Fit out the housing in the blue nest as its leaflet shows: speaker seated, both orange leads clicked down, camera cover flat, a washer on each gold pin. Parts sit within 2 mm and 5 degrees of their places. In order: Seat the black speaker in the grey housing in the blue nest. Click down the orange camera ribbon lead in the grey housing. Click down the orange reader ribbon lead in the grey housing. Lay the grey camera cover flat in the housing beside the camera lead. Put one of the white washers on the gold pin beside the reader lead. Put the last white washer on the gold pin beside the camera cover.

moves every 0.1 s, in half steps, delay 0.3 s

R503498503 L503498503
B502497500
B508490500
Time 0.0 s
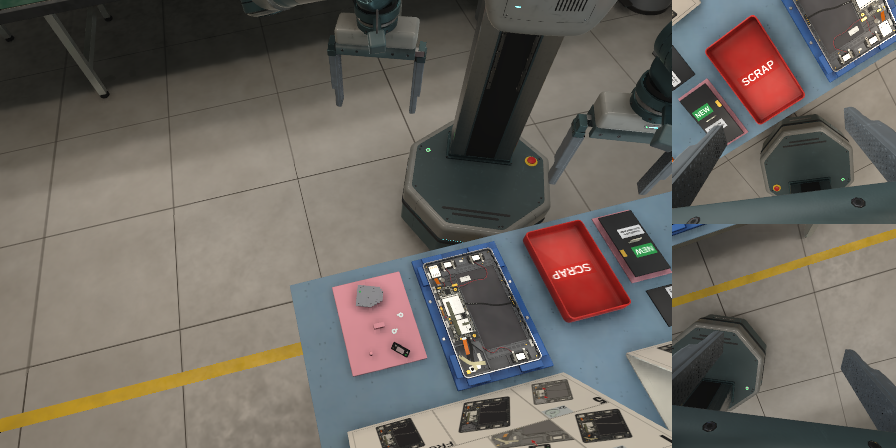C560 R511652404500600500402500521128e459621459 L600654355500600500402500521128e677618372

R500498500 B516480500
B525469500
B531461500
B536455500
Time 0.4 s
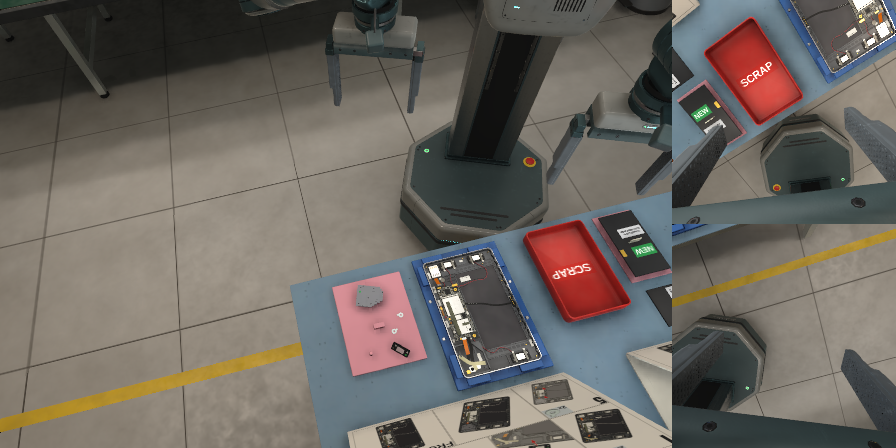C560 R509651403500600500402500521128e457621459 L598654354500600500402500521128e675618371

B539451500
B541449500
B540449500
B538452500
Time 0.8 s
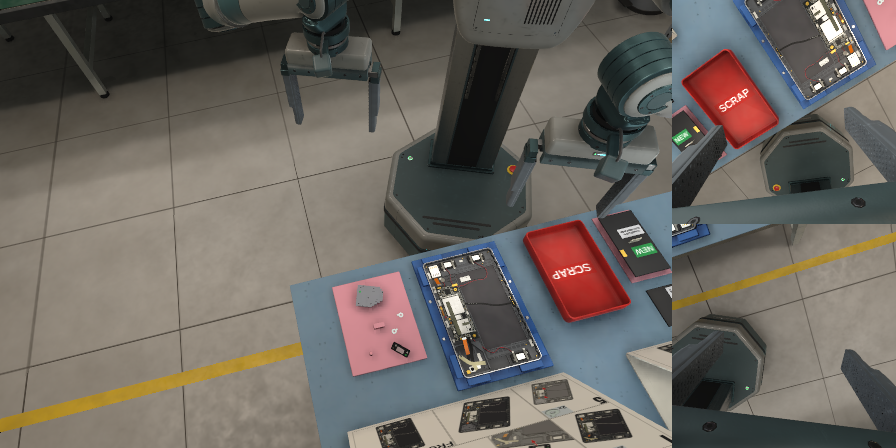C560 R488652392500600500402500521128e440621450 L577655344500600500402500521128e657618362

L504498502 B534457500
B528465500
B521474500
B513483500
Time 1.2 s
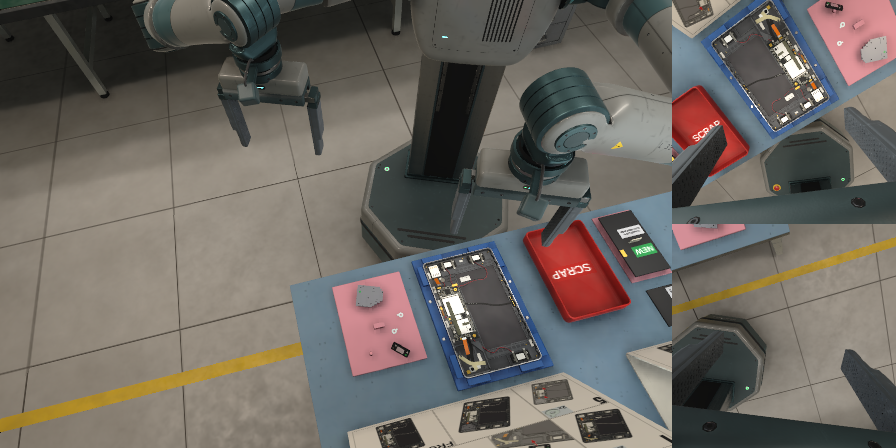C560 R464652380500600500402500521128e415621438 L553654332500600500402500521128e633618350

hold
hold
hold
hold
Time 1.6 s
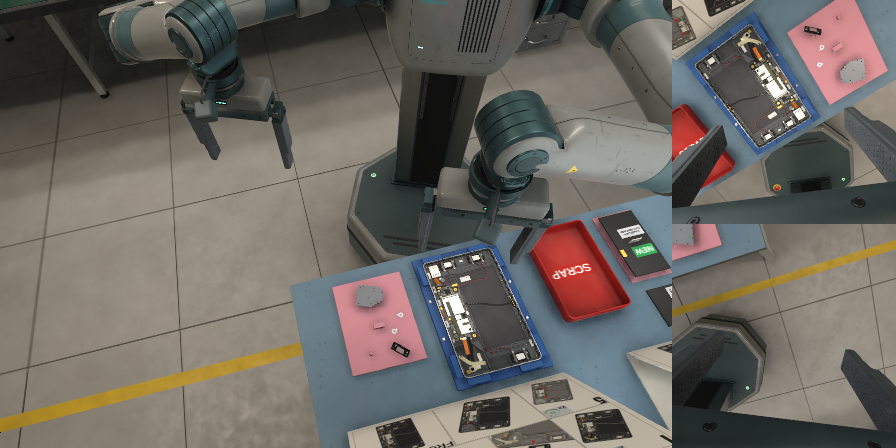C560 R453652375500600500402500521128e402621431 L542654326500600500402500521128e620618344

hold
hold
hold
hold
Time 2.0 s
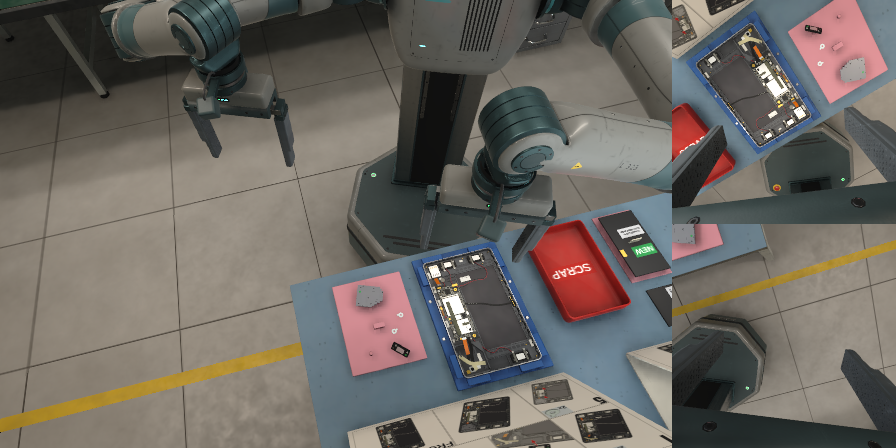C560 R454651375500600500402500521128e402621431 L543654326500600500402500521128e620618344

hold
hold
hold
R501498504 L500502500500500500460
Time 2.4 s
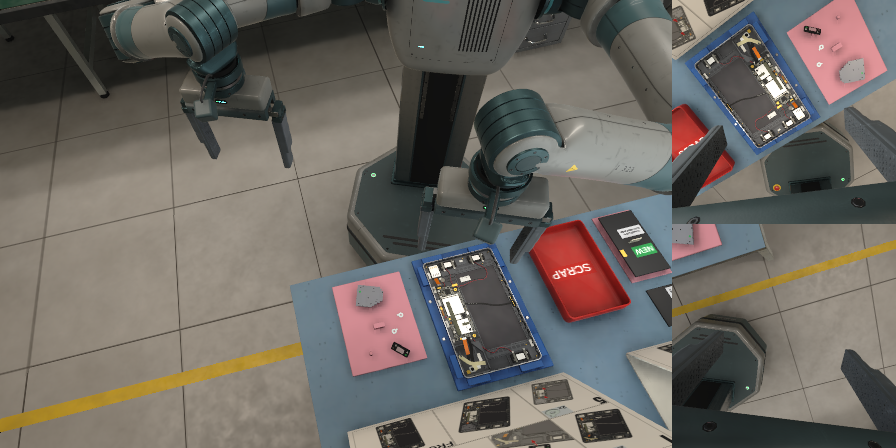C560 R453652375500600500402500521128e401621431 L542654326500600500402500521128e619618344

R495498515e495492515 L489522491500506500460e492494500
R490498528e488482532 L477548480500512500460e487486501
R485498537e483474547 L461578465500518500460e481474503
R484498539e484476549 L452598455499522501462e462496499
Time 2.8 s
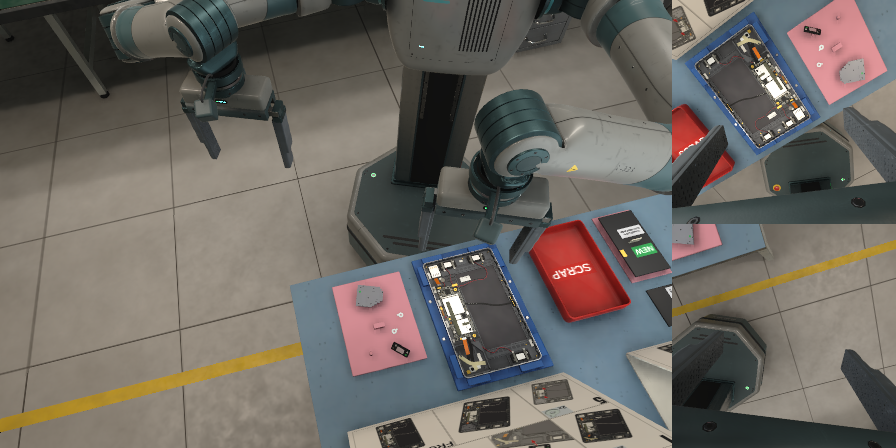C560 R453652375500600500402500521128e401621431 L542655326500600500402500521110e619618344

R490498528e490484533 L445610447499524501500e445528498
L442616447499524501500e436552501
L444620449499524501500
L446622452499524501500
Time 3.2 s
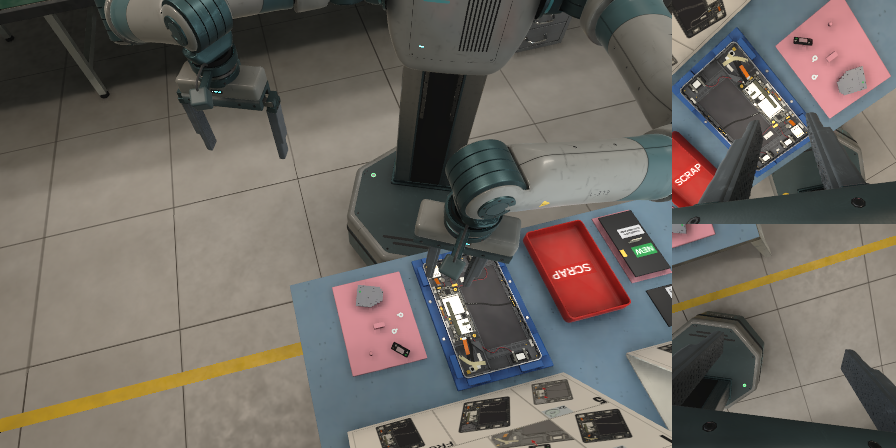C560 R450652382500600500402500521128e398616440 L533671319501600501406501533048e613616344

L450618456497522503500
L455614462497520503500
L468596473497514503500
L481572482
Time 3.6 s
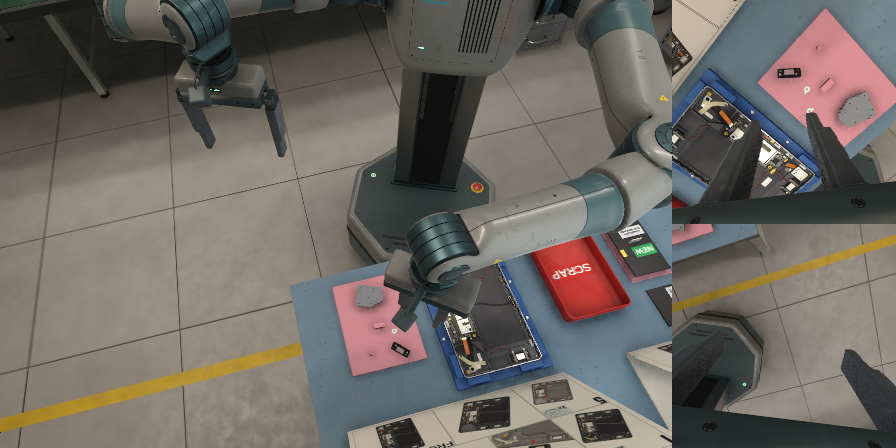C560 R450652382500600500402500521128e398617440 L525690310501600501411500545048e604625344

L493540493499504501500
hold
L501504501
hold
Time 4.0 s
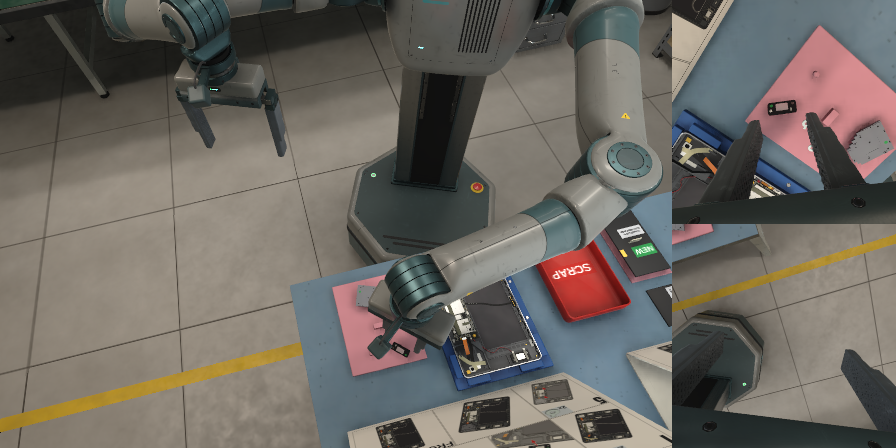C560 R450652382500600500402500521128e398617440 L519706305500600501415500552048e595635346

L501498501
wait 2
R503496503 L503496503
R504496504 L504494504
hold
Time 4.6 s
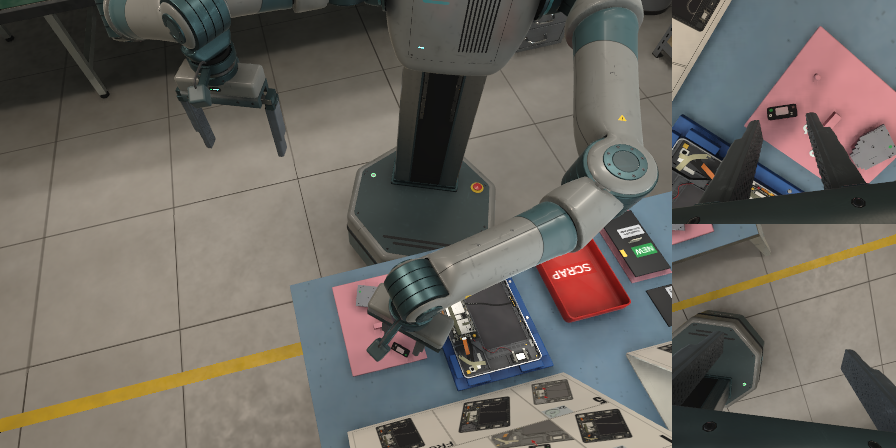C560 R450652382500600500402500521128e398617440 L519707305500600500415500553048e594636346

R504496502
hold
hold
hold
L503518500
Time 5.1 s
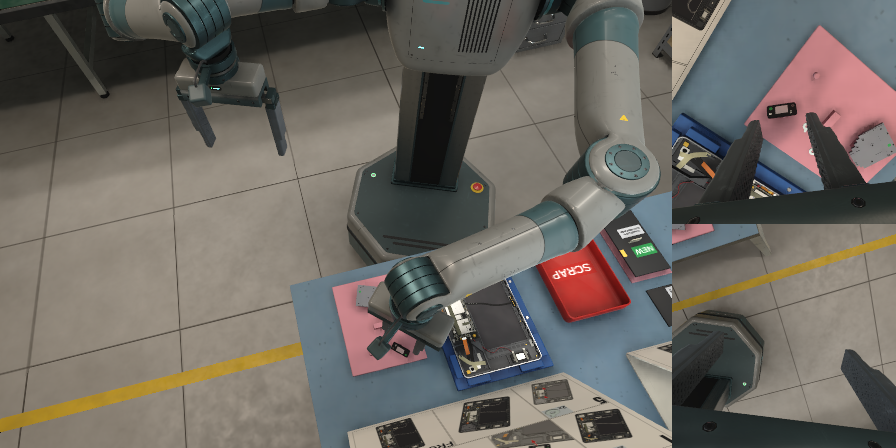C560 R450651382500600500402500521128e398616440 L519707306500600500415500553048e595636346

L503536497499498499500
L503546497
L501538499
R503498503 L503528503
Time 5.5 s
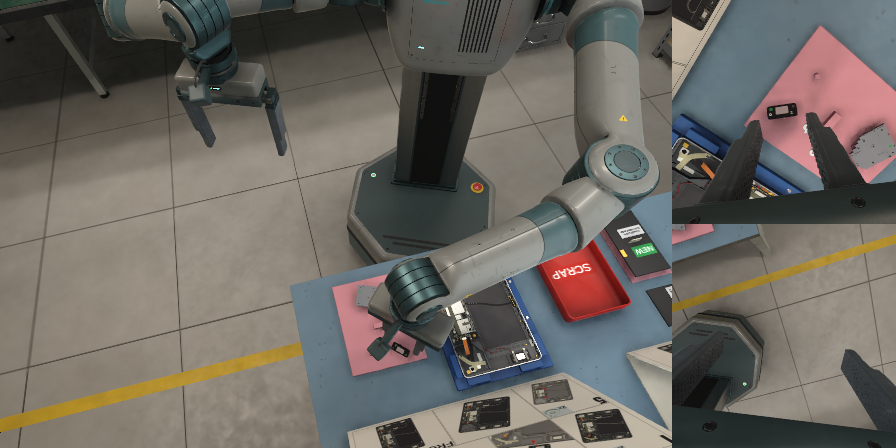C560 R450651382500600500402500521128e398616440 L519709305500600500415500553048e594637346

L503518503
hold
hold
hold
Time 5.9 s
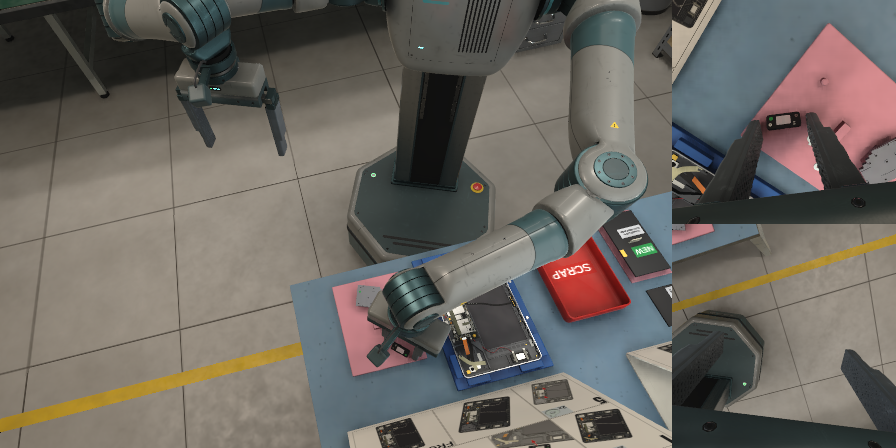C560 R450651382500600500402500521128e398616440 L519715305501600500414501552048e593641347

L501498501499500501484
hold
hold
hold
hold
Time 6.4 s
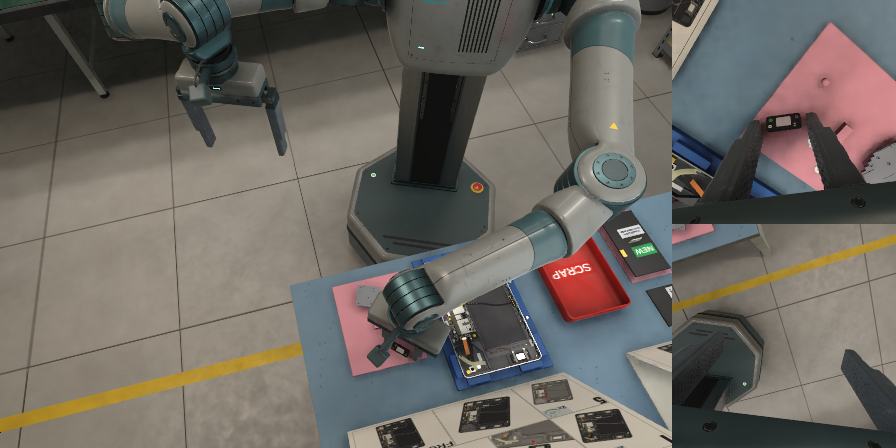C560 R450651382500600500402500521128e398616440 L519716305500600500414501552037e593642347

L500496500
L499496496501502501500
L495496491
L494496487
L492498488
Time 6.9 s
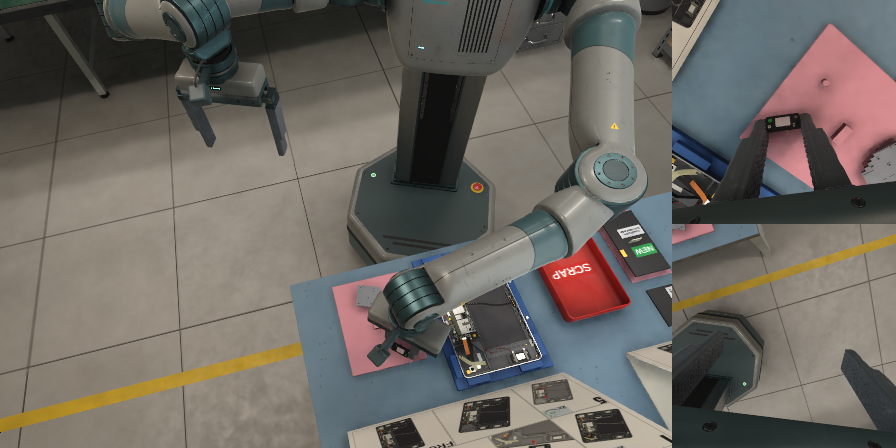C560 R450651382500600500402500521128e398616440 L519716305500600499414500552035e594642347

L496498490
L499500496
hold
L501498501
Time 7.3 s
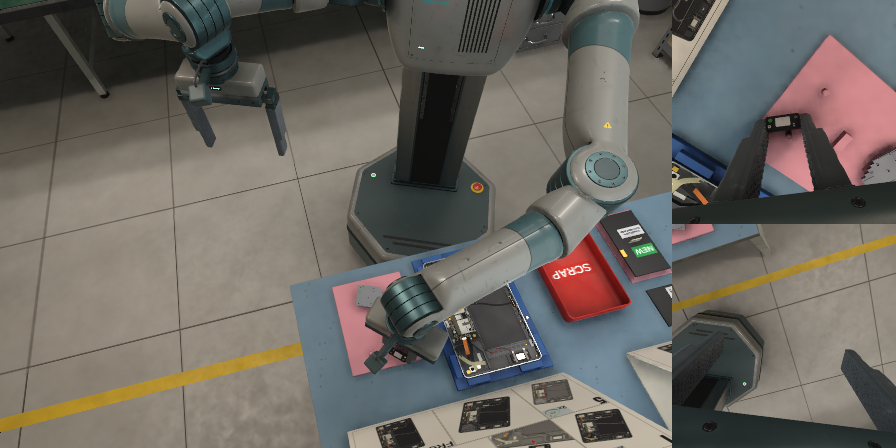C560 R450651382500600500402500521128e398616440 L517716302500600500415500553035e590641347

hold
hold
L503498503500500500515
L503498503500500500507
hold
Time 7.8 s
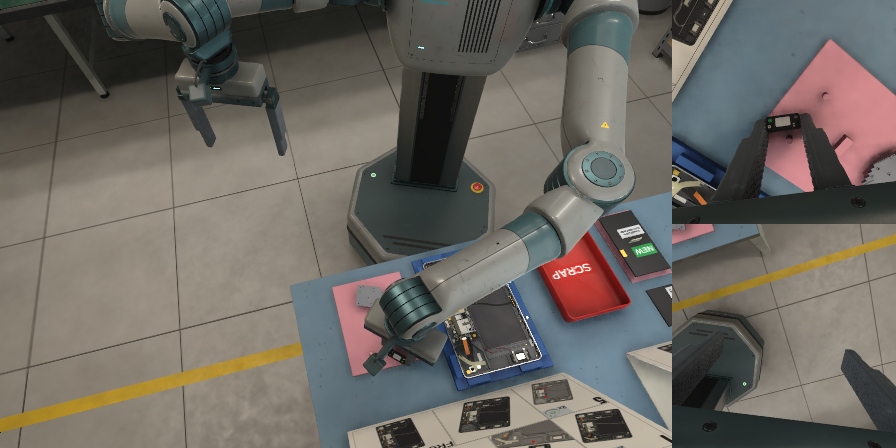C560 R450651382500600500402500521128e398616440 L517716302500600500415500553035e589642348

hold
hold
hold
L501498501500500500490
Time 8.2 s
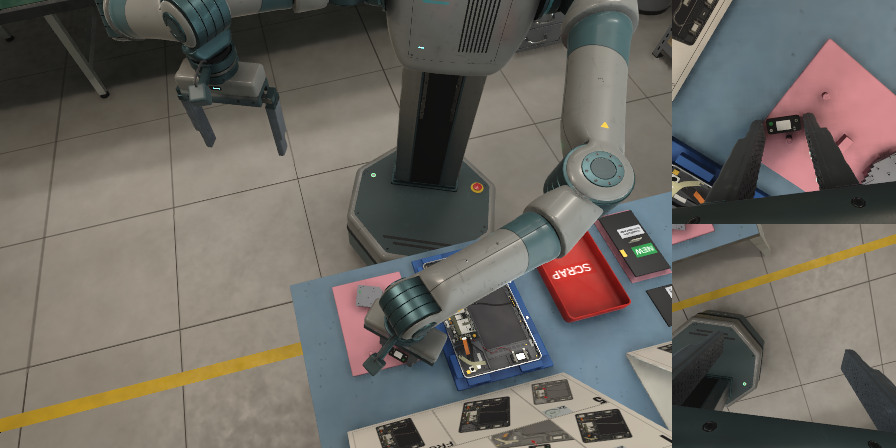C560 R450651382500600500402500521128e398616440 L517716302500600500415500553042e589642348

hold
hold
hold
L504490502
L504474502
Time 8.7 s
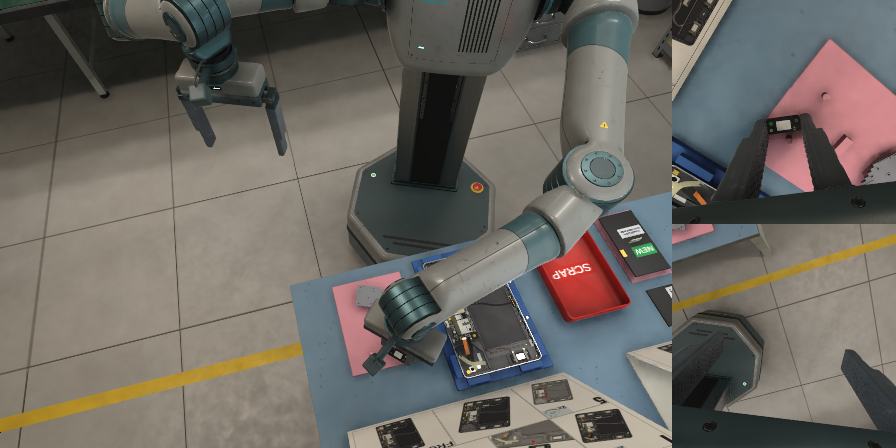C560 R450651382500600500402500521128e398616440 L517716302500600500415500553035e589642348

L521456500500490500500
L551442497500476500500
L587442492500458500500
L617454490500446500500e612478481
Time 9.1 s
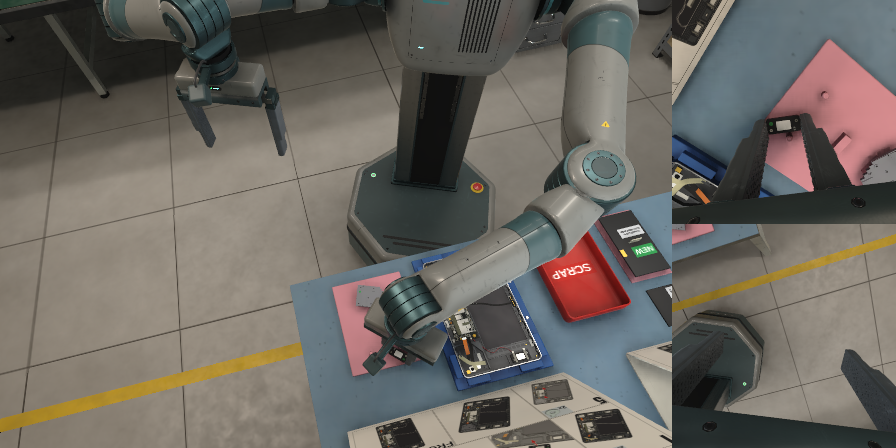C560 R450651382500600500402500521128e398616440 L518713302500600500414500552035e590640347

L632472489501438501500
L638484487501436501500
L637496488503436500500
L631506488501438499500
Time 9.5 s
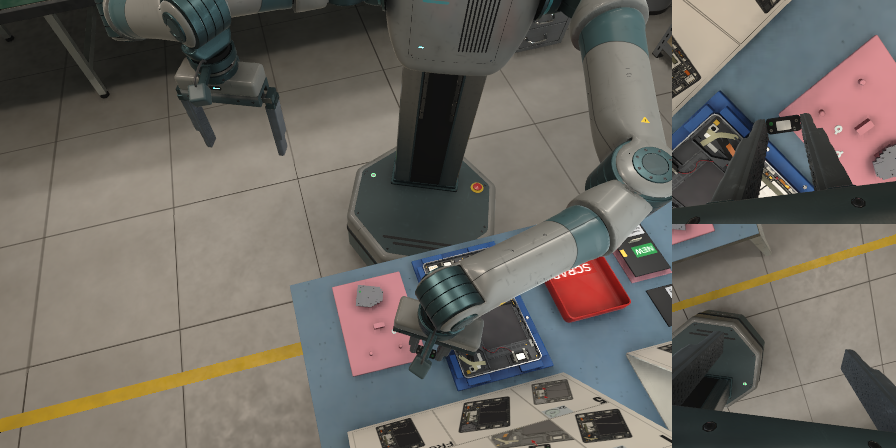C560 R450651382500600500402500521128e398616440 L532705300500600499404500529036e603637345

L612518491501448499500e585512508
L581528495501462499500
L548526497500478500500
hold
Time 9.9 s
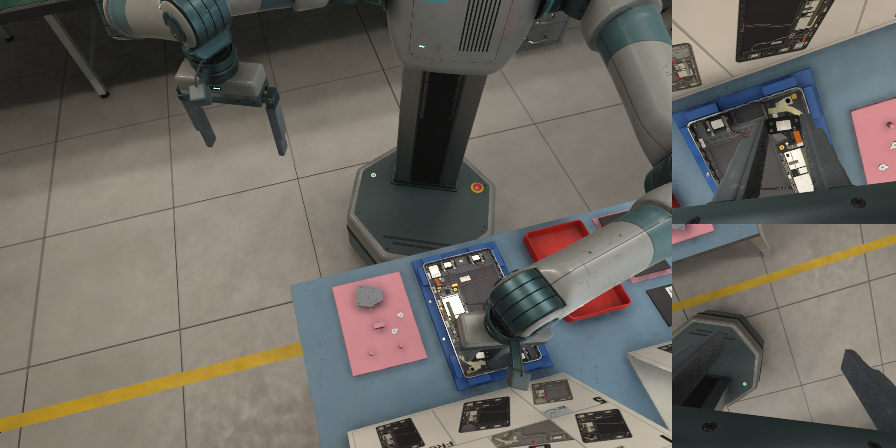C560 R450651382500600500402500521128e398616441 L555705298500600499400500491035e625637344

hold
hold
hold
hold
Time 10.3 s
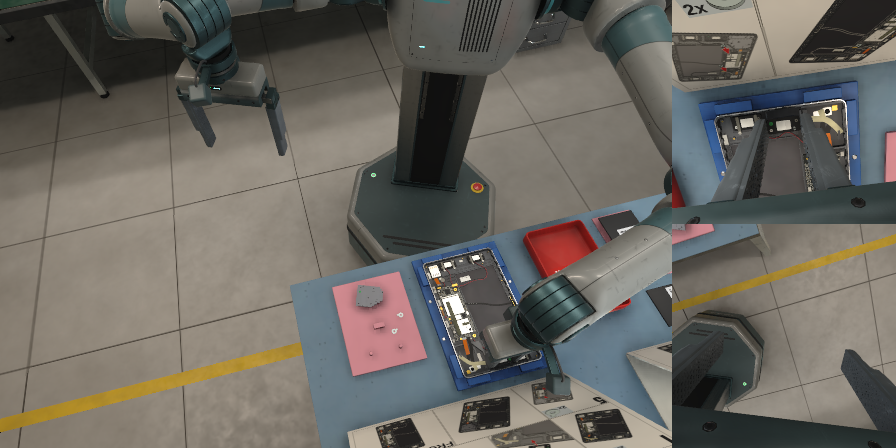C560 R450651382500600500402500521128e398616441 L564709297500600500403500477035e634639346

hold
L503500500
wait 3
L501512504
L501524504
L501528504
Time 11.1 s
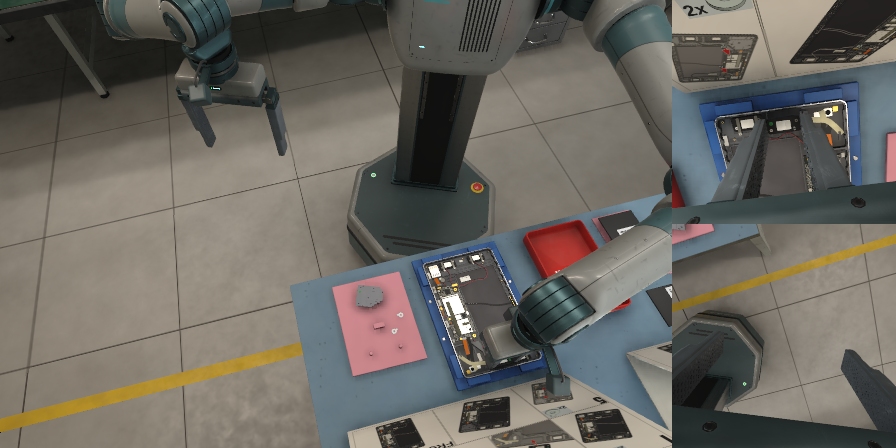C560 R450651382500600500402500521128e398616441 L564709297500600500403500478035e634639346

L501520501
L501512501
L501506501
hold
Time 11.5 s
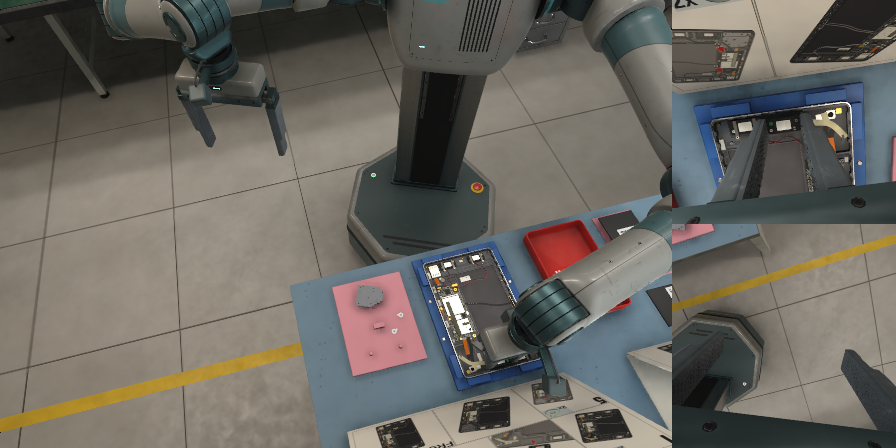C560 R450651382500600500402500521128e398616441 L564713297500600500403500478035e634641346

hold
hold
L501502501501500499514
L501502501501500499505
hold
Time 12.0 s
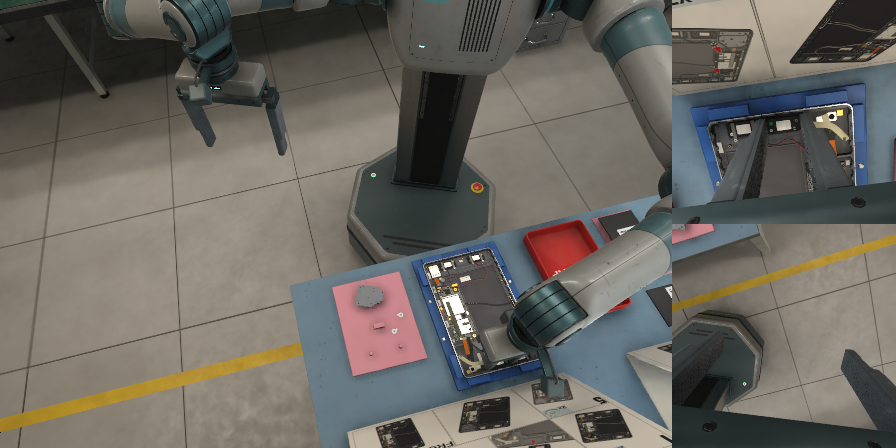C560 R450651382500600500402500521128e398616441 L564714297500600499403500478035e634642346

hold
hold
hold
L501500501
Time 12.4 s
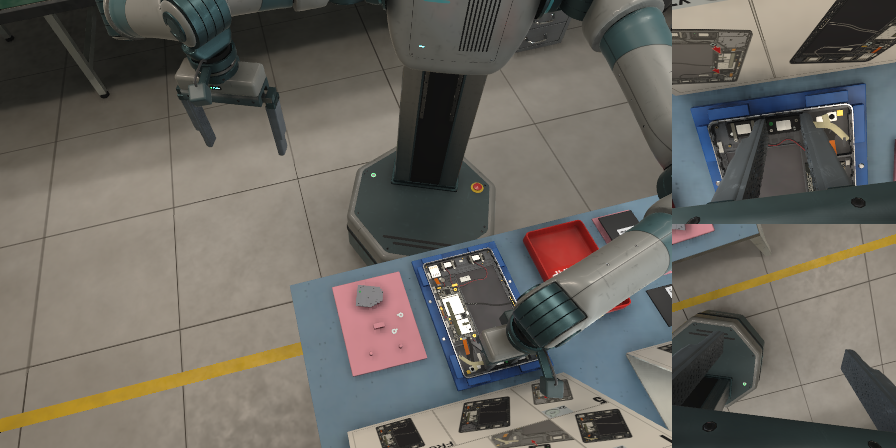C560 R450651382500600500402500521128e398616441 L564714297500600500403500478035e633642346

L501488501
L498474504
L481458517
L460452533
L439464549e465484494
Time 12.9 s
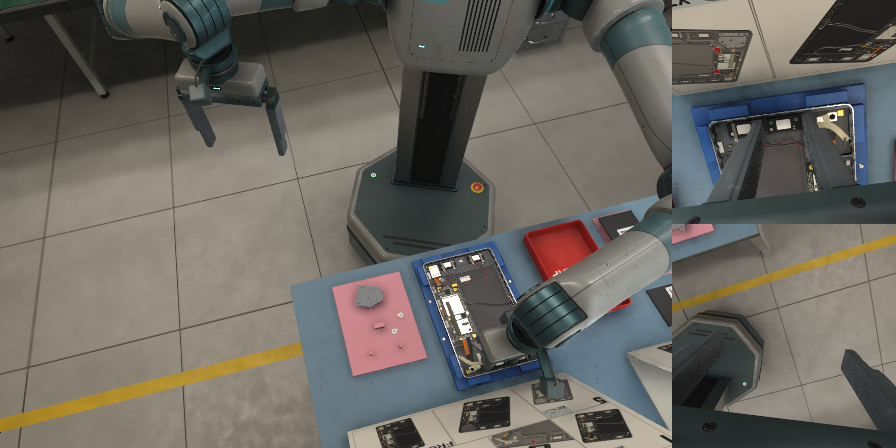C560 R450651382500600500402500521128e398616440 L564714297500600500403501478040e633642346

L430480554e458492495
L442498546e462500496
L458506534
L479506519
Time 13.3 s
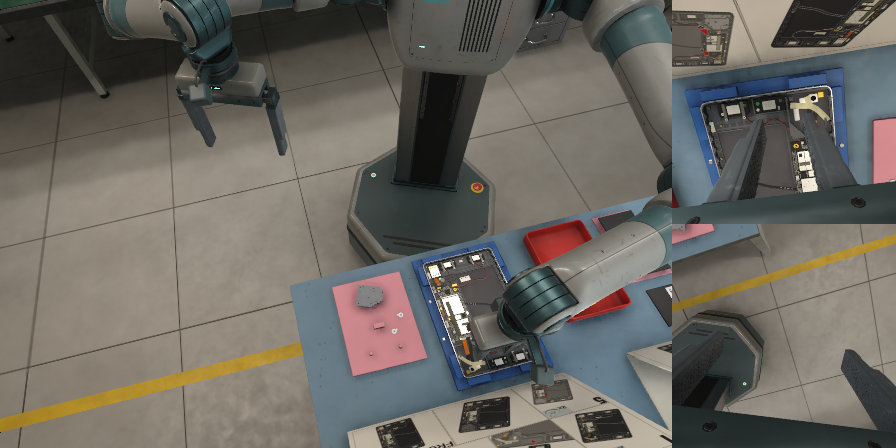C560 R450651382500600500402500521128e398616441 L557707301500600500403500478040e631639345

hold
hold
hold
L501508504500500503460
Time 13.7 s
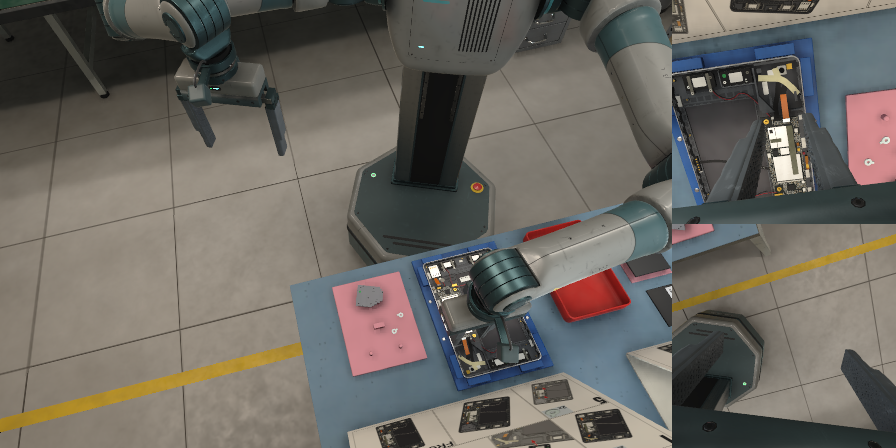C560 R450651382500600500402500521128e398616440 L549708308501600500403501478040e626639344

L500516506
L500526506
L500530503
L501534501
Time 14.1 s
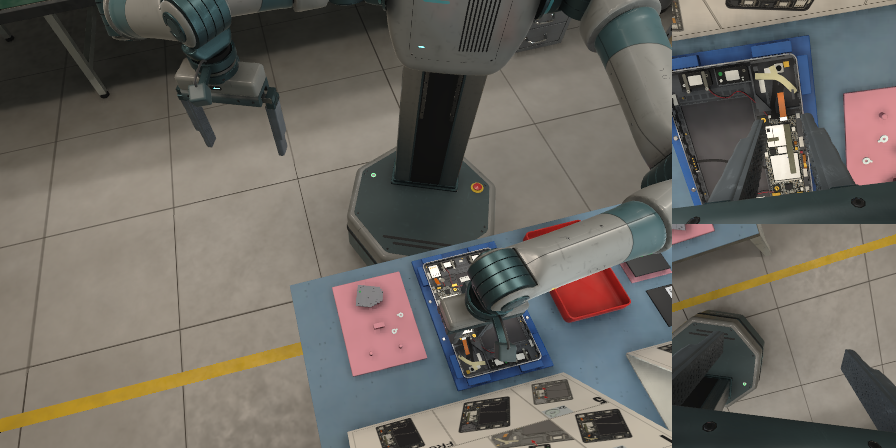C560 R450651382500600500402500521128e398616440 L548709308500600500403500478023e626639344

L501530501
L501520501
L503508503
L503494503
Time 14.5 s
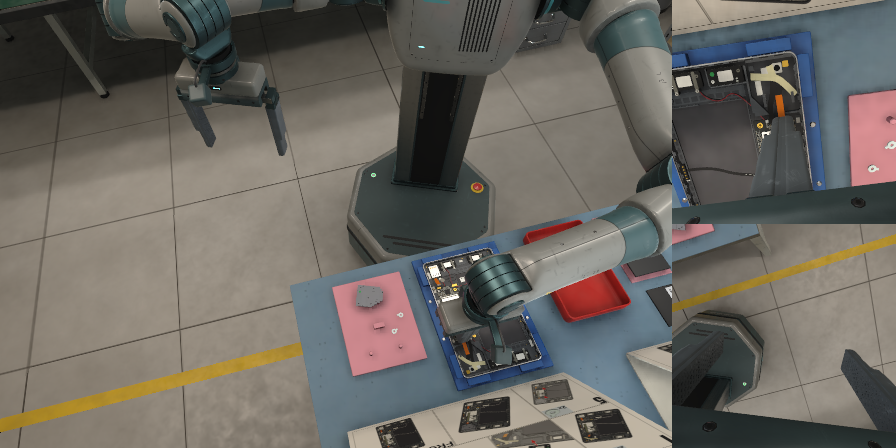C560 R450651382500600500402500521128e398616440 L548714309500600500403500478000e626643345

L503478503
L501464510
L497456524
L490464555
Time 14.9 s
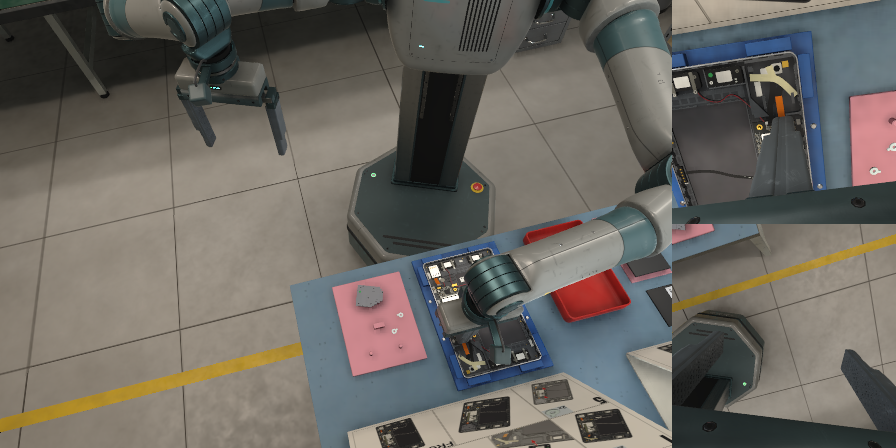C560 R450652382500600500402500521128e398616440 L548715309500600500403500478000e625644345

L479478585e501490499
L472492607
L472500613
L476508596
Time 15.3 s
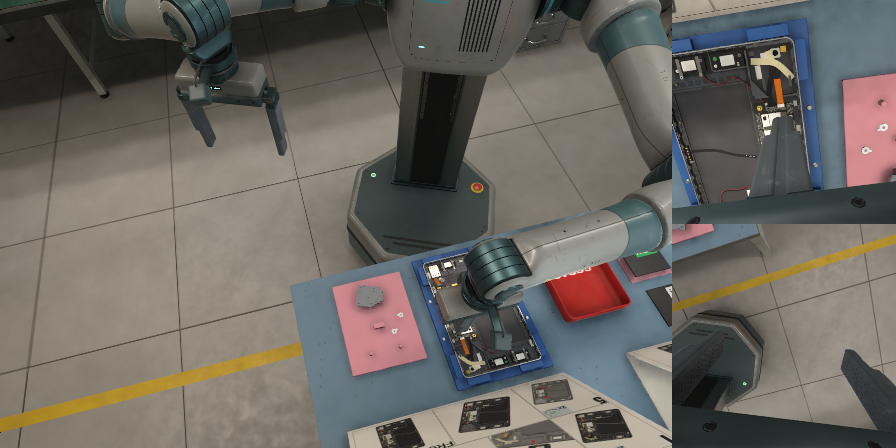C560 R450651382500600500402500521128e398616440 L547708314499600500403499477000e627641345

L483514571
L492524539
L496532517
L501536504
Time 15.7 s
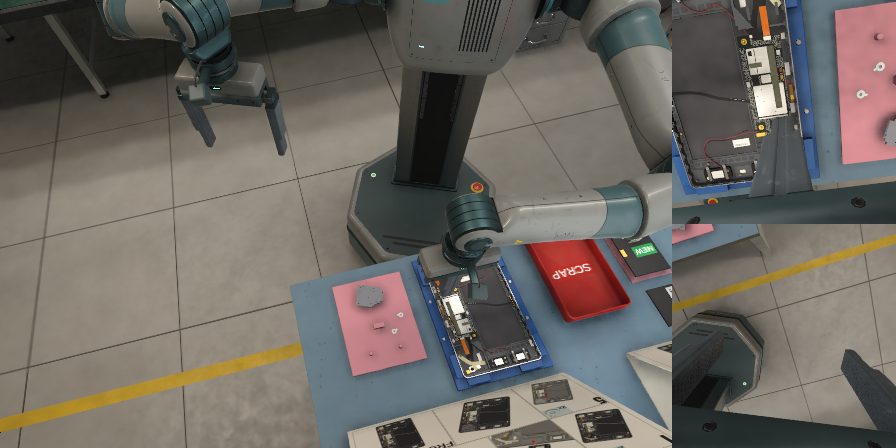C560 R450651382500600500402500521128e398616440 L542709332500600499403499478000e627641345

L501532501
L503520503
L501508501
L501494501
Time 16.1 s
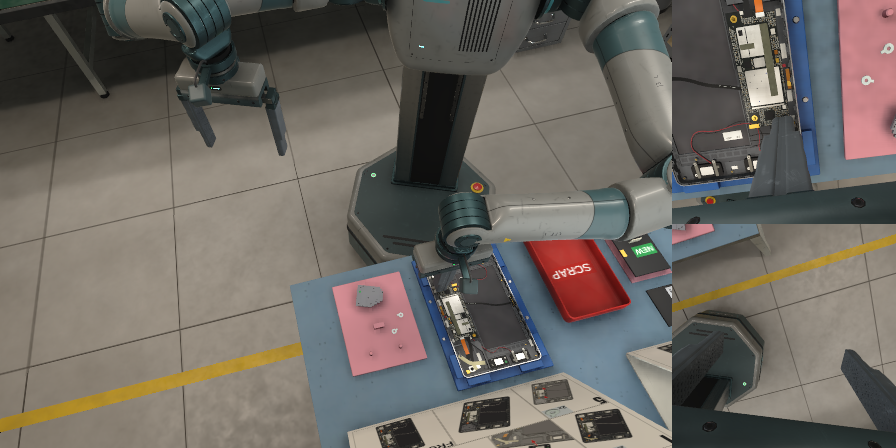C560 R450651382500600500402500521128e398616440 L541714335500600500403500478000e625645345

L501478501
L503460503
L504450502
L504462502
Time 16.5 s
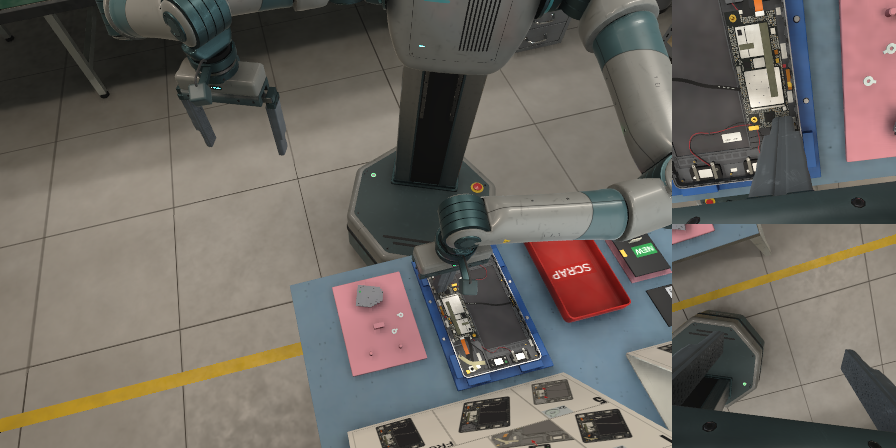C560 R450651382500600500402500521128e398616440 L541714335500600500403500478000e625646346

hold
hold
hold
hold
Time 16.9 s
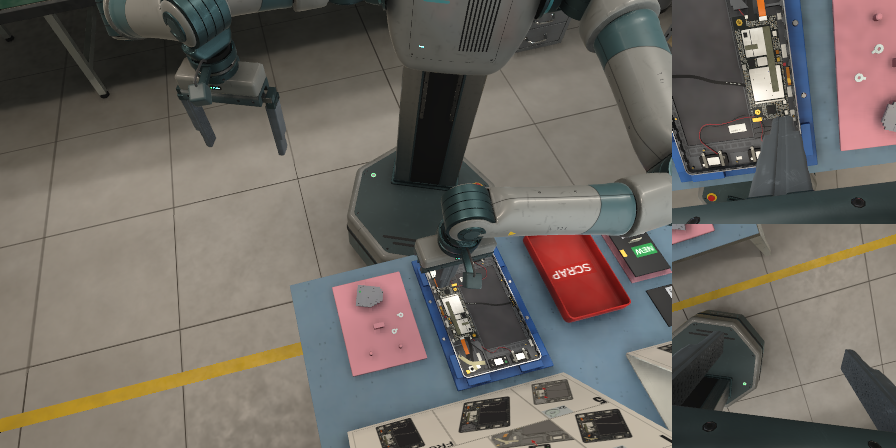C560 R450651382500600500402500521128e398616440 L541708335499600500403499478000e626643345

L476492500500536500540
L452484497499574499540e444476494
L429480496499604499540
L422480494499614499527
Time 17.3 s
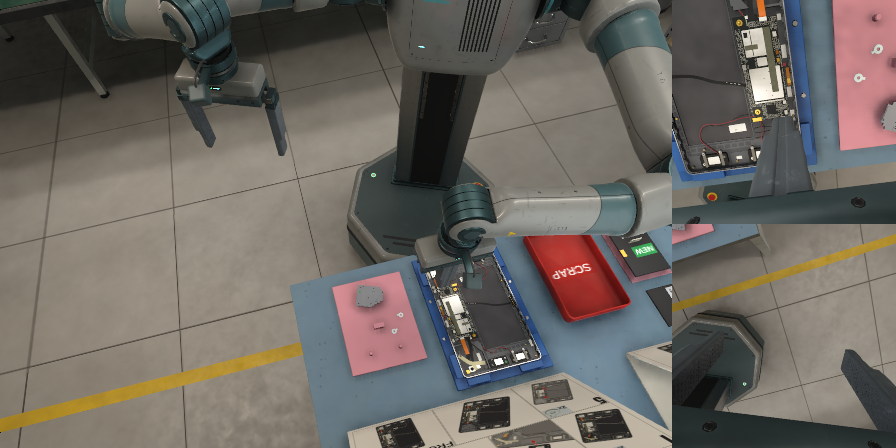C560 R450651382500600500402500521128e398616440 L541708335499600500402500478000e626642345

L421482495500616500500
L422484494499618501500
L422486494499618501500
L422490494499618501500e417480509
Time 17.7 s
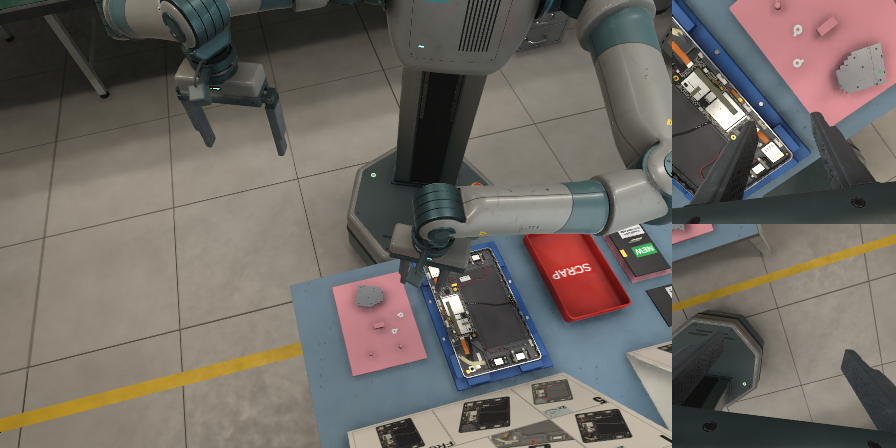C560 R450652382500600500402500521128e398616440 L528705334501600500408501538058e615638344

L421496493499618501500
L424504493499614501500
L438520496500596500500
L455530497499572501500
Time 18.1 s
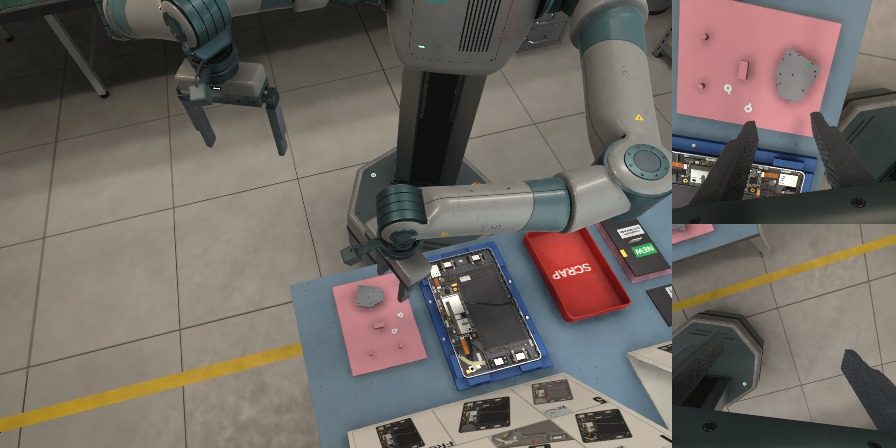C560 R450651382500600500402500521128e398616440 L512703332500600500464500593058e597634345

L476526500499542501500
hold
hold
L501498501
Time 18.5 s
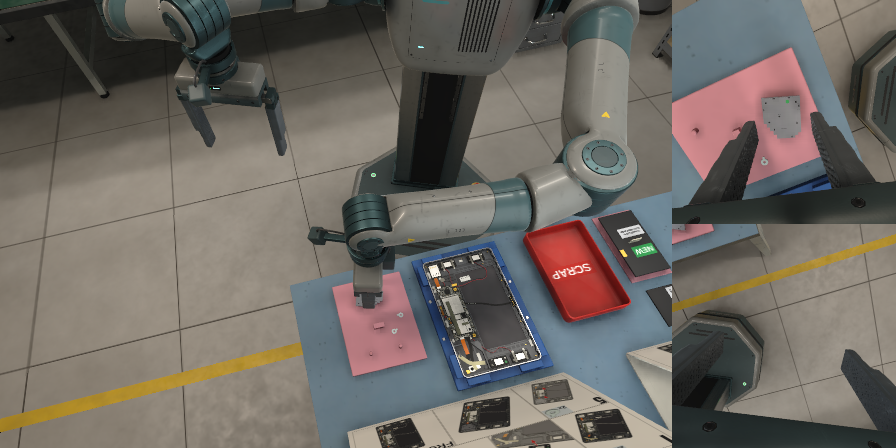C560 R450651382500600500402500521128e398616440 L503707331500600500510500600058e588636348

hold
L501500501
L503514500
L503528500
L503534500
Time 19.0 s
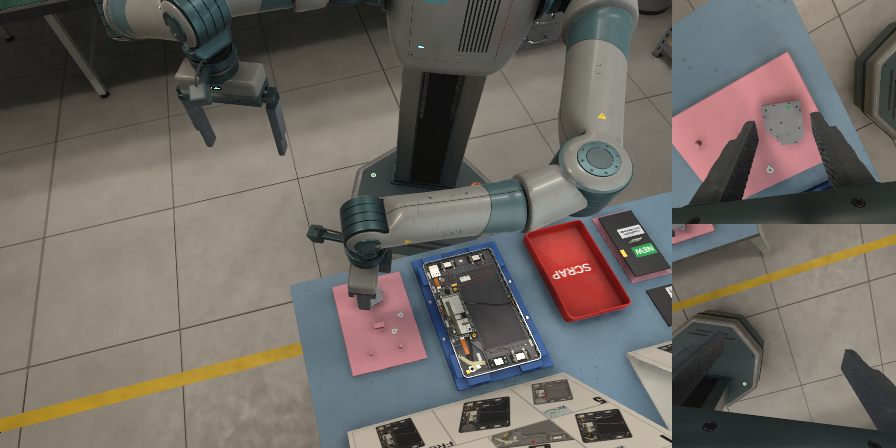C560 R450651382500600500402500521128e398616440 L503708331500600500514500599058e586637348

L501530501
hold
hold
hold
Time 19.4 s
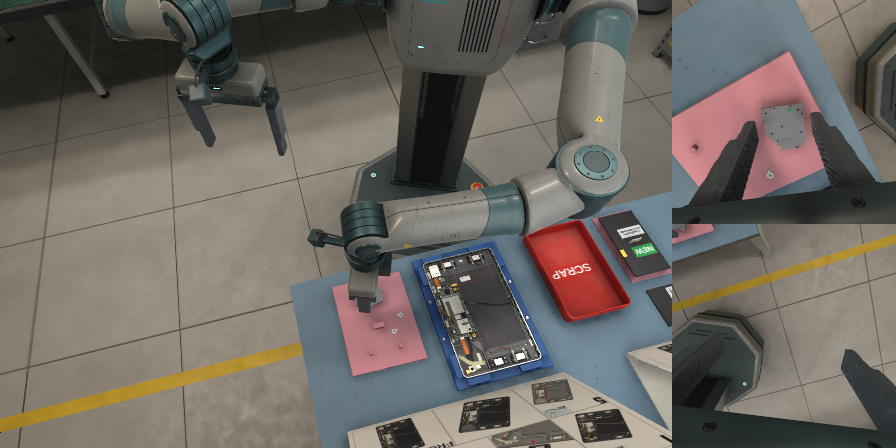C560 R450651382500600500402500521128e398616440 L503712331500600500514500599058e586639348

hold
L503498500500500500485
hold
hold
L503498503
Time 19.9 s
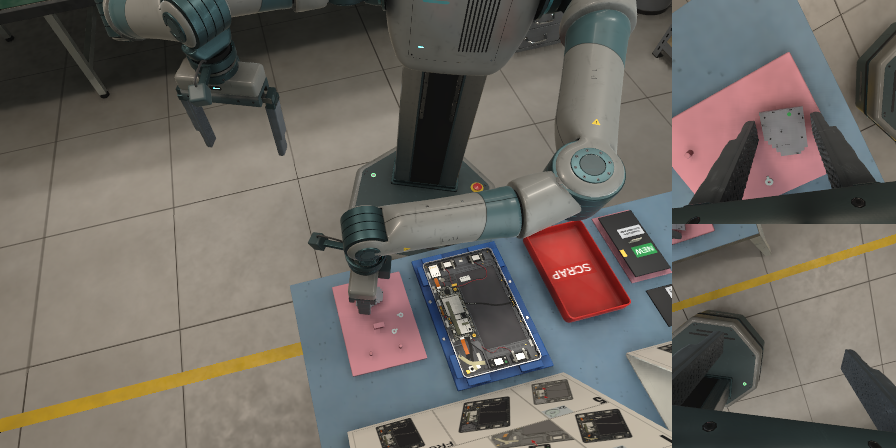C560 R450651382500600500402500521128e398616440 L502714331500600500514500599058e586641349

L503490503
L503476503500500500497
L518458490501482501500e513476494
L547448469500448503500e541472485
L580450448500414503500e571476480
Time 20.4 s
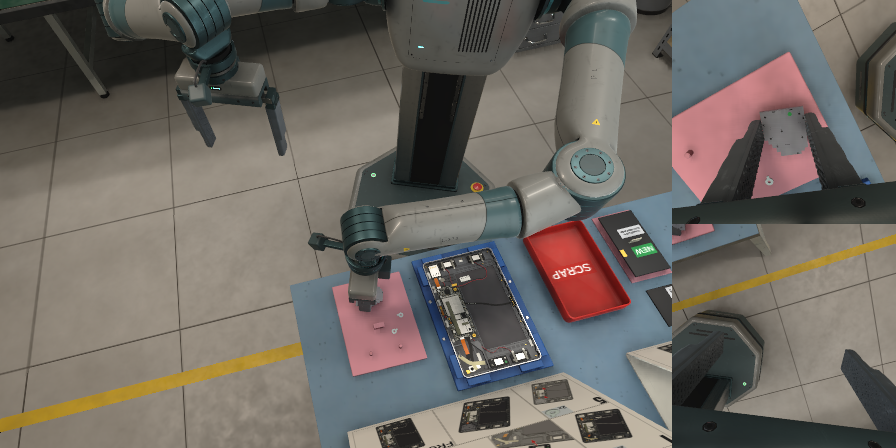C560 R450651382500600500402500521128e398616440 L503714331500600500514500599046e586641349

L599464434500394503500e588490481
L606480430503384503500e590494484
L609490427503380503500
L608496428503378503500
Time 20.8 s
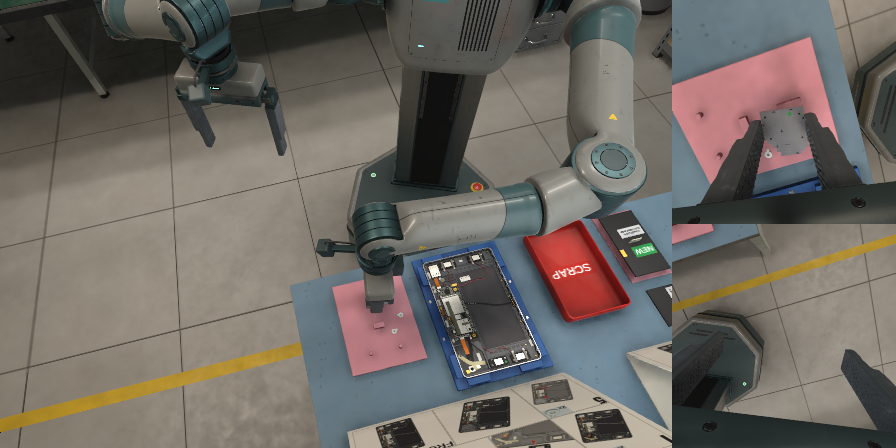C560 R450651382500600500402500521128e398616440 L509706327499600499488500599045e593636346

L608502428503380503500
L609510427504380504500
L609516427504380504500e571514501
L597524435504394504500
